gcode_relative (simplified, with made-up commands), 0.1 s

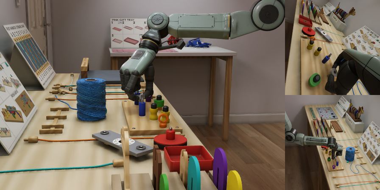R 612 68 48, 0 0 -100, 56 83 0, 11, tips 24 34 129, 24 75 130, 8 53 79, -13 50 70. Camera 514 1228 318, 7 -97 -21, -100 -8 1

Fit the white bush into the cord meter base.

G91 G1 X0.5 Y0.0 Z-1.6 A0.0 B0.0 C0.0 S7.2
